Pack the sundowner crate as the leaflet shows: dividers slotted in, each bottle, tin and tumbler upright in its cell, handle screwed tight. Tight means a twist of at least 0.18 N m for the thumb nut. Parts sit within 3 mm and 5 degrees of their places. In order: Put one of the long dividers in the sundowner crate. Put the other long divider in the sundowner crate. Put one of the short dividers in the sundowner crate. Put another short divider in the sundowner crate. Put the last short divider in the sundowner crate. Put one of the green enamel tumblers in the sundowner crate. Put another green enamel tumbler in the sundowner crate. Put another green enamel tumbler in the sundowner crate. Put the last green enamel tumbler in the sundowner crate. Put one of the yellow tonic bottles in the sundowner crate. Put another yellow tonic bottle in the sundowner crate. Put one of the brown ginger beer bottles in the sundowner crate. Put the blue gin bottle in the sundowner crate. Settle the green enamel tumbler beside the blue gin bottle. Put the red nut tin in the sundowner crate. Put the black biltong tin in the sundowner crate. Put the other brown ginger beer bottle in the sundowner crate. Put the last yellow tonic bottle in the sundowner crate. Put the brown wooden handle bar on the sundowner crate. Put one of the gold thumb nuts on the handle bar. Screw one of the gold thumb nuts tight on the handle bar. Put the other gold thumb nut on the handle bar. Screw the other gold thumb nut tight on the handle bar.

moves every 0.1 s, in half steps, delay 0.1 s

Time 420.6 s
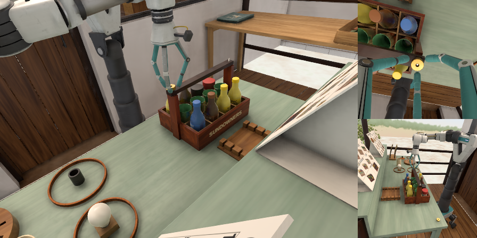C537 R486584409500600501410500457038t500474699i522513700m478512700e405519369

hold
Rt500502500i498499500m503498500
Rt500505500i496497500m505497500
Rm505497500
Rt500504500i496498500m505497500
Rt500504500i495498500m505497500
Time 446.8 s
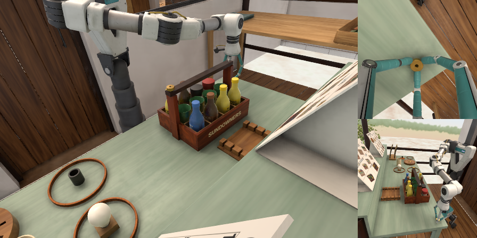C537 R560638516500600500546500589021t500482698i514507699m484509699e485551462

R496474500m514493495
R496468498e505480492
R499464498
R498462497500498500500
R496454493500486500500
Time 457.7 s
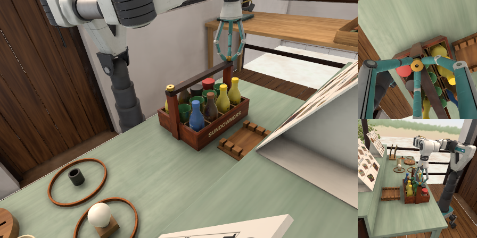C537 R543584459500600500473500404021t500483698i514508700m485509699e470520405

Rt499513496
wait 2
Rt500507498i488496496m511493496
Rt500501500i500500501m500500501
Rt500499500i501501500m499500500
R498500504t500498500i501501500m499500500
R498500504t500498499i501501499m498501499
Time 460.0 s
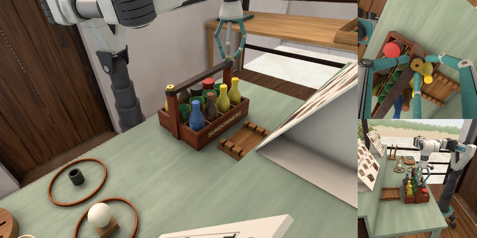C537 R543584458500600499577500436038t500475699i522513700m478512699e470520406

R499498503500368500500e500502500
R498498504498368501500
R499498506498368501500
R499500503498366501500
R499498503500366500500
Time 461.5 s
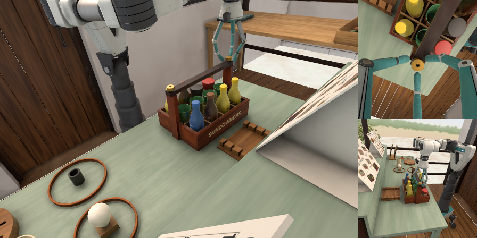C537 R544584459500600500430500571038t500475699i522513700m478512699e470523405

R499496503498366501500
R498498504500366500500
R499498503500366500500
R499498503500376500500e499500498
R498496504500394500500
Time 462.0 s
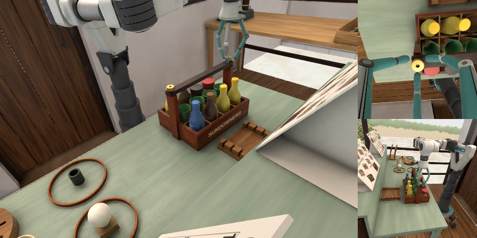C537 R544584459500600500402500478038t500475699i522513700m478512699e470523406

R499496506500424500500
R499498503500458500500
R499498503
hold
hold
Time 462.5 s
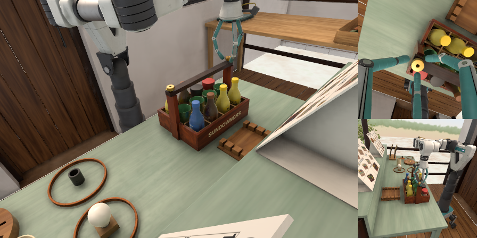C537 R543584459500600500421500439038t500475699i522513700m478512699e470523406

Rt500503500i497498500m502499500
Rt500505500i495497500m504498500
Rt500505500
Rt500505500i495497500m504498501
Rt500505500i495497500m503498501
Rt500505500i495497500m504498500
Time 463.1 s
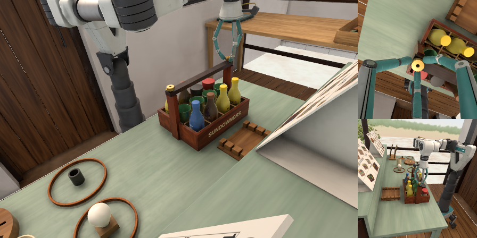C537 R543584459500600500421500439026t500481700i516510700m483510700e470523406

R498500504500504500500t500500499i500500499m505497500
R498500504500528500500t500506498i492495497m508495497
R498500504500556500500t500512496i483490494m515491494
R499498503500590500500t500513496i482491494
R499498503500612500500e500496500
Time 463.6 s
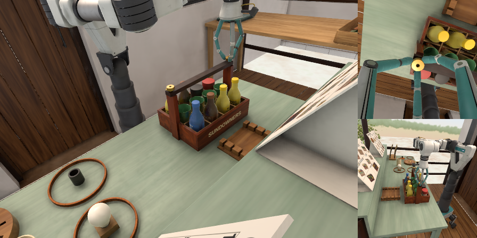C537 R543584460500600500410500457022t500483699i516508700m485509699e470523405

R499498503499626498500
R498498501499632498500
R498498501500634500500
R499498503500634500500e501498502
R499498503500632500500t500513496i481490493m516491494
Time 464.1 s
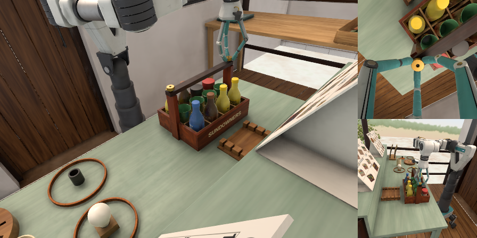C537 R544584459501600500413501550021t500483699i515508700m485508699e470523405

R499498503500632500500t500511497i483491494m514493495
R499498503500634500500e500498500
R499498503500634500500
R498498504500634500500
R499498506499632498500m513492495
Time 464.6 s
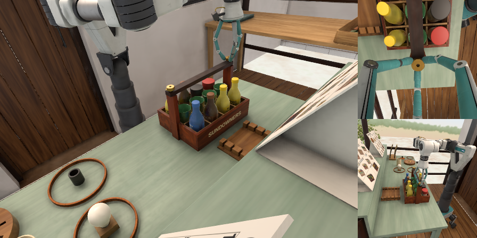C537 R544584458500600499496501600021t500483699i516508700m485509699e470522405

R499498506499632498500e499498498
R499498506499634498500
R499498506502634499500t500513496i482491493m514492494
R500498504502634499500t500515495i480490492m517491493
R500498504502632499500t500516494i478489491m519491492e497496499
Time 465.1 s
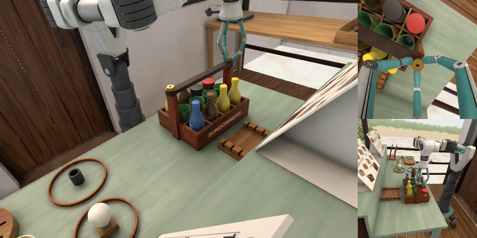C537 R544584458500600499583500556021t500483699i515508700m485508699e470522405

R500498504500634500500t500517494i478488491m520490492
R500498504500634500500
R500498504499634498500
R500498504499632498500e499498498
R499498503499632498500
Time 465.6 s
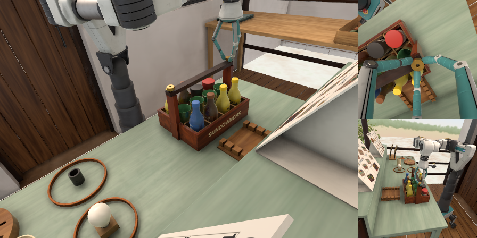C537 R543584458500600499591500459021t500484699i515508699m485508699e470521406

R501498502500634500500
R501496502500634500500
R501496502500634500500t500513496i481489493m517492494e499496498
R501496502499630498500t500515495i479488491m520491492
R501496502499616498500t500516495i478487491m521491492
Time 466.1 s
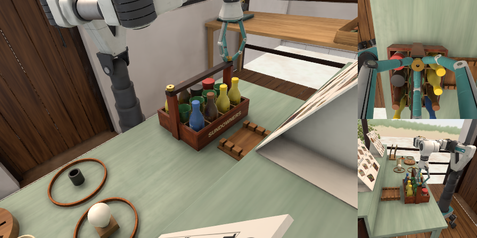C537 R543584459499600500514500401021t500484699i515508699m485508699e470521406

R501496502499594498500
R500496500499558498500
R500496500500528500500
hold
hold
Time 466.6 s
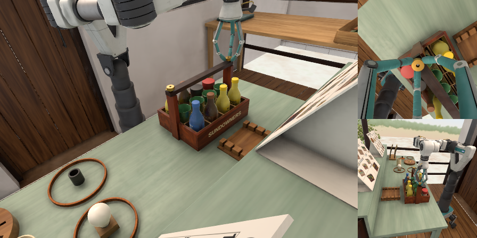C537 R543584459500600500462500408021t500484699i515508700m485508699e470520405

hold
Rt500508498i489494496m511495497
Rt500499500i499500500m500500501
Ri501500500m499500500
Rt500499500i501501500m499501500
Rt500499500i502501500m499501499
Rt500498499i502502499m499502499
Rt500494500i505503500m495504500
Rt500494500m496503500
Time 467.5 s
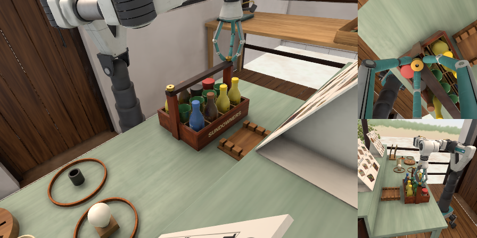C537 R543584459500600500461500408028t500479699i518510699m482510699e470520405

Rt500496501i503502500
hold
R498500504499486498500
R498500504500460500500
R498498504500426500500
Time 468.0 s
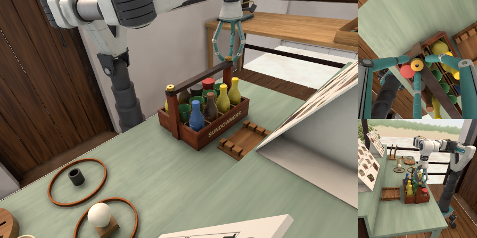C537 R543584459500600500466500406038t500474700i522512699m478513700e470520405

R499498503500398500500
R499498503500380500500e501504502
R499498503498370501500
R499496503498368501500
R499500506500366500500
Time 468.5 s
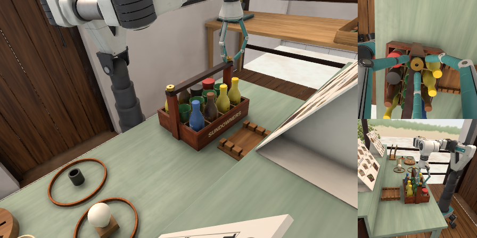C537 R543584458500600499545500411038t500474700i522512699m478513700e470521405

R499498503500368500500
R498498501500366500500e499502498
R499498503498366501500
R499498503498366501500
R499500503498368501500
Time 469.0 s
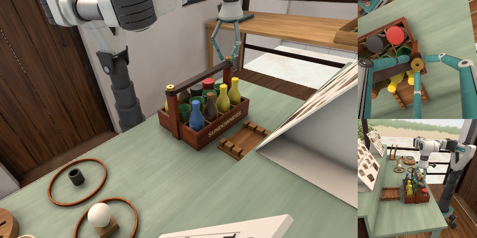C537 R544584458500600499600500492038t500474700i522512699m478513700e469522405

R499498503501368502500
R499496503501368502500
R500496504500366500500e502498499
R499498503498366501500
R499498503498366501500
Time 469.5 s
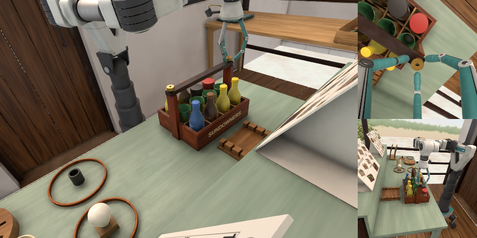C537 R544584458500600500560500580038t500474700i522512699m478513700e470523405

R499496503500368500500
R498498504500368500500e499502498
R498498504500368500500
R499498503498366501500
R499498503498366501500
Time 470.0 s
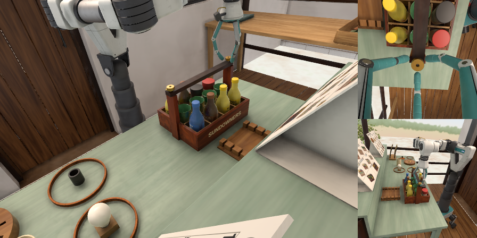C537 R544584459500600500464500593038t500474700i522512699m478513700e470523405

R498498504500366500500e500500500
R498498504500368500500
R498498504500368500500
R499500503500368500500
R499500503500366500500e500502500
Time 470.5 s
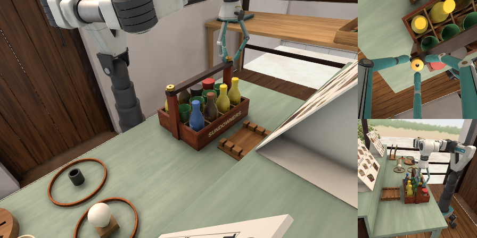C537 R544584459500600500402500519038t500474700i522512699m478513700e470524405

R499498503500376500500
R499498503500394500500
R499498503500424500500
R499498503500458500500
hold
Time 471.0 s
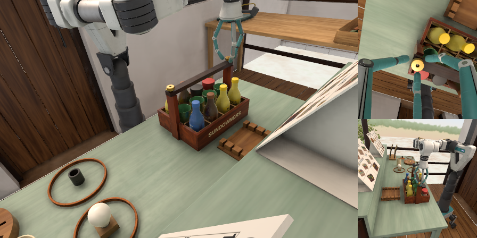C537 R543584459500600500418500442038t500474700i522512699m478513700e470524406

hold
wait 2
Rt500506500i496498500m505497500
R499500503
Rt500506500i496498500
Rt500506500i496498500m505497500
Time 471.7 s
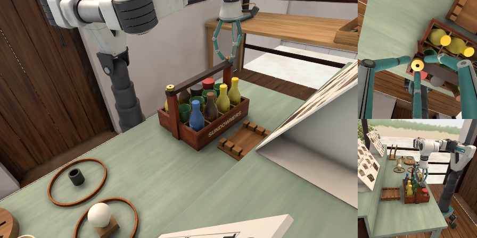C537 R543584459500600500420500439030t500479700i519511699m482510700e470524406

Rt500506500i496498500
Rt500501500i496498500m501500500
R498498501499514498500t500504498i497498499m505497498
R498498501499540498500t500510496i489493496m513492495
R499498503500574500500t500514495i486491494m517490493e500496500
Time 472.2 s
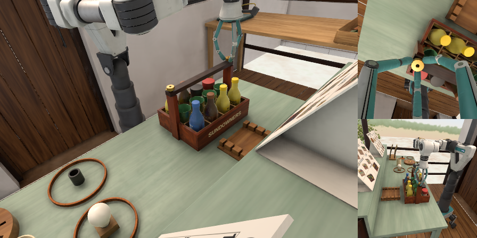C537 R543584459500600500419500441024t500483700i516509700m483510700e470524405

R499498503500602500500t500513496i486493495m516490494
R498498501500622500500
R498498501500630500500i486493495m514489495
R498498501500632500500e500498500
R498498501500632500500
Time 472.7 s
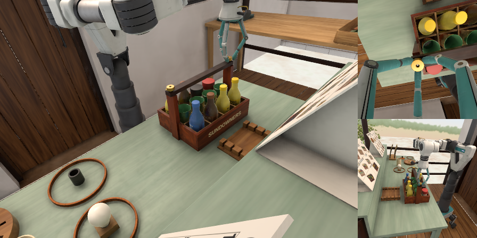C537 R544584459500600500400500501022t500484699i515509699m485510699e470524405

R499496503500634500500
R499496503500634500500e501496502
R499498503500634500500
R499498503500632500500t500513496i483491494m517488493
R499498503500632500500t500512496i485493494m515489494e503498501
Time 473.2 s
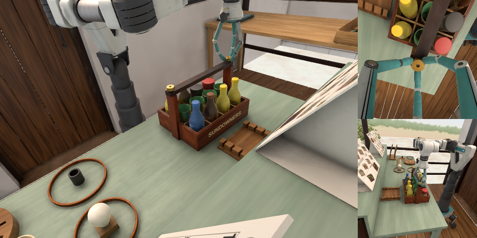C537 R544584459500600500457500590022t500484699i515509699m485510700e470524405

R499496503500634500500i484492494m515488494
R499496503500634500500i485493495m514489495
R499496503499634498500i484492494m515488494
R500496504499632498500i485493495m514489495e501496502
R500496504500634500500
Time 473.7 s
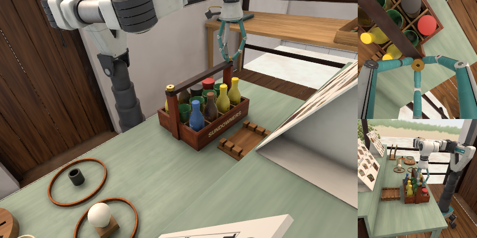C537 R544584458500600500554500584022t500484699i516509699m485509700e470524405

R500496504500634500500m514491495
R500496504500634500500t500514496i482492494m516491494e500496500
R500496504499632498500t500515495i480491492m518490492
R502496503499632498500t500517494i478490491m520489491
R502496503501634497500
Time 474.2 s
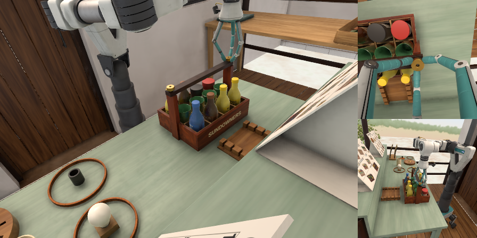C537 R544584458500600499600500509021t500484699i516508699m485507700e470523405

R502496503501634497500m520490492e497496499
R501496502501634497500
R501496502500634500500
R501496502500634500500e499496498
R501496502500634500500
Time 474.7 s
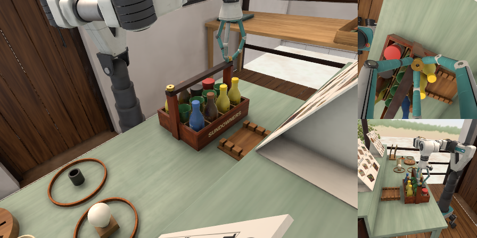C537 R543584458500600500552500414021t500484699i515508699m485507699e470522405

R501496502499624498500
R500494500499606498500t500516495i479489492m522490492
R500494500499576498500
R500494500499542498500
hold
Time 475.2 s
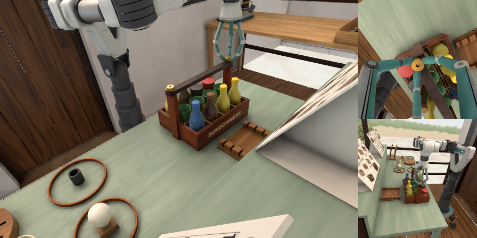C537 R543584459500600500468500405021t500484699i515509699m485508699e470522405

hold
hold
R500496500500500500500t500512496i484491494m517493494
Rt500504499i495497498m506498498
Rt500499500i501500500m499500500
Rt500499500i501501500m499500500
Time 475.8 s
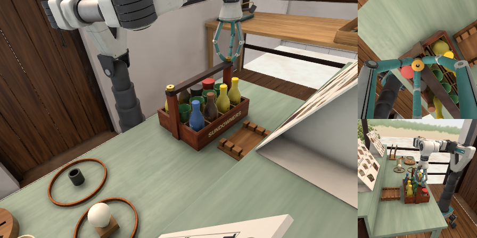C537 R543584459500600500461500408022t500484699i516509699m484508700e470522405

R500496500t500499500i501501500m499501500
Rt500498500i502502500m499501500
Rt500495500i505503500m495504500
Rt500493499
Rt500495500
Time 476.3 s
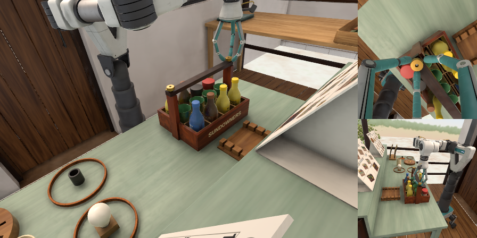C537 R543584459500600500461500408033t500478699i520511699m480511700e470521405

hold
R498498504500496500500
R498498504500472500500m501500499
R499498503500444500500
R500498504500410500500
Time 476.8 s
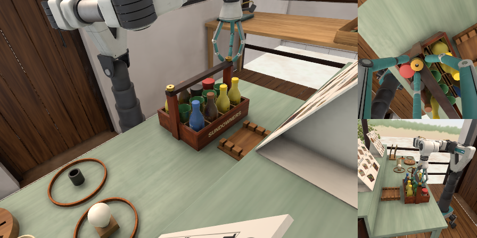C537 R543584459500600500470500405038t500474699i522512699m478512699e470522405

R500498504500388500500m500501500
R500498504500374500500e501502502
R499498503498368501500
R499498503498366501500
R498500504498366501500
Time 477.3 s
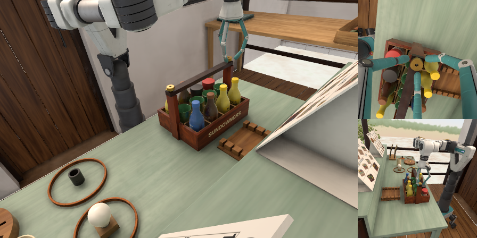C537 R543584458500600499554500416038t500474699i522512699m479513699e470522405

R499500503500368500500
R498498501500368500500e499502498
R498498501500368500500
R499498503498366501500
R498500504498366501500
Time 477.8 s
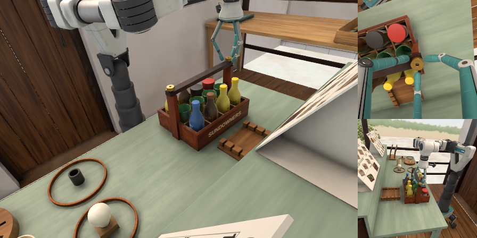C537 R544584458500600499600500501038t500474699i522512699m479513699e470523405

R498498504498366501500
R498498504501368502500e500500500
R499498503501368502500
R499498503500368500500
R499498503498366501500
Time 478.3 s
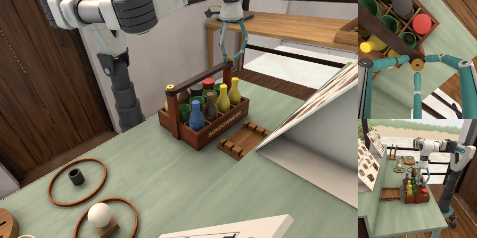C537 R544584458500600500552500586038t500474699i522512699m479513699e470524405

R499498503498366501500
R499498503498366501500
R500498504500368500500e499500498
R499498503500368500500
R499498503500368500500
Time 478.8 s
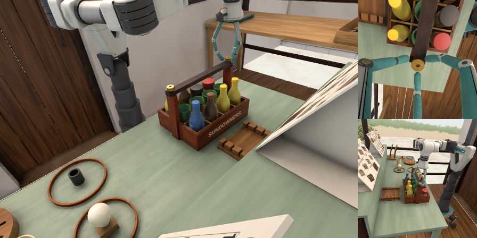C537 R544584459500600500454500589038t500474699i522512699m479513699e470525406

R499498503500366500500
R498498504500366500500
R498498504500366500500e499498498
R498498504500368500500
R499496503500370500500
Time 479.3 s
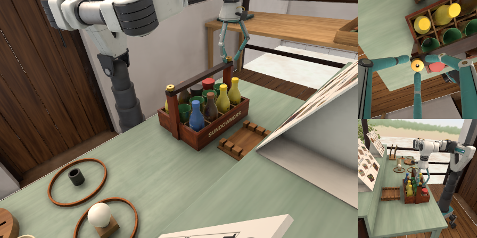C537 R544584459500600500402500518038t500474699i522512699m479513699e470526405

R499498503500386500500
R499498503500406500500
R499498503500442500500
hold
R499498503499492498500
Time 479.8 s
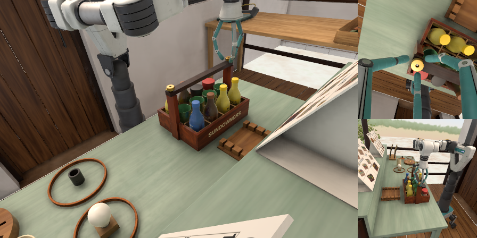C537 R543584459500600500419500441038t500474699i522512699m479513699e470526406

hold
hold
Rt500502500i498499500m501499500
Rt500505500i496498500m503498500
hold
Rt500505500i496498500m503498500
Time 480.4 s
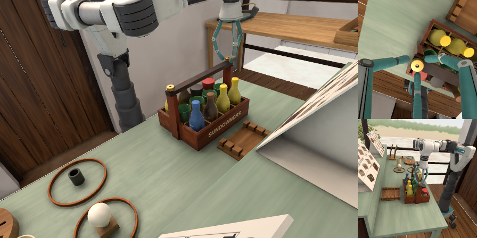C537 R543584459501600500421500439034t500476699i520511699m480512699e470526405

Rt500505500i496498500m503498500
Rt500505500i496498500m503498500
Rt500505500i496498500m503498500
Rt500503499i497498499
Rt500508497i489494496m510494496
Rt500514495i482489493m518489493
R498498504498504501500t500516494i479488492m520488492
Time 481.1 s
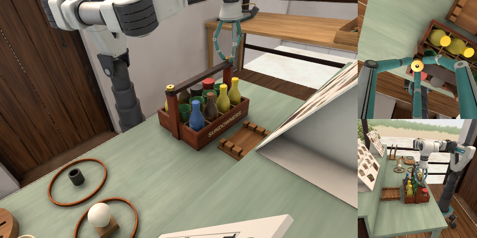C537 R543584459501600500420500439022t500483699i515509699m484510699e470526405

R498498504500526500500
R498498504500556500500e500496500
R498498504500590500500i480490492
R498498504500614500500i479490492
R498498504500626500500e500498500
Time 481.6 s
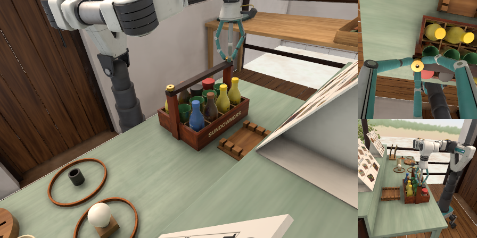C537 R544584459500600500404500473021t500484699i515508699m485510699e470525405

R498498504500630500500
R498498504500632500500
R499498506500634500500
R500496504499634498500e500496500
R500496504499634498500i479491491m518487492
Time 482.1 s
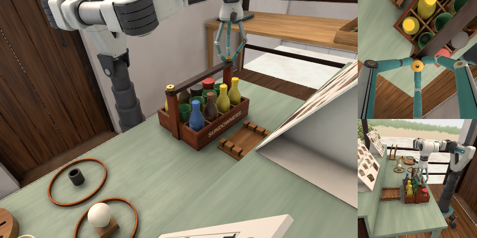C537 R544584459500600500425500566021t500484699i515508699m485510699e470525405

R500496504499634498500
R500496504501634497500
R502496503501632497500e499496498
R502496503500632500500
R502496503500634500500i478492492m518486492
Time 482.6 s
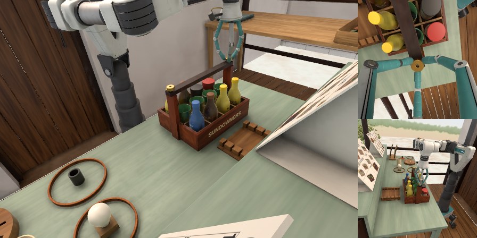C537 R544584458500600499506501600021t500484699i515508699m485510699e470525405

R502496503500634500500
R502496503499634498500e499496498
R501496502499634498500
R501496502499634498500
R501496502499634498500
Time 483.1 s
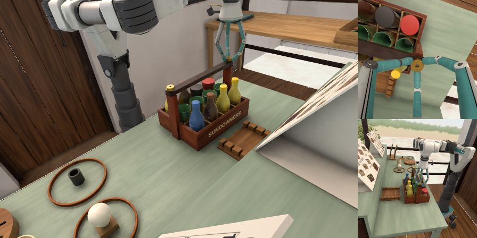C537 R544584458500600499592501538021t500484699i514509699m484509699e470524406

R501496502499632498500i480490492m519488492e496494498
R500496500499632498500
R500496500501634497500
R500496500502634499500e498496497
R500496500500634500500
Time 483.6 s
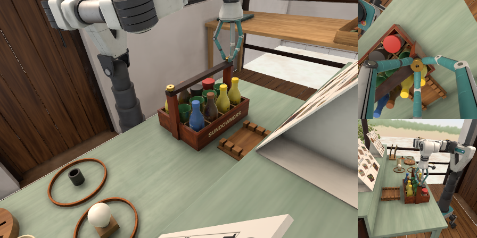C537 R543584458500600499581500442021t500484699i514509699m484509699e470524406

R500496500500634500500
R498496501499634498500
R498496501499630498500e499496498
R498496501499614498500
R498496501500594500500
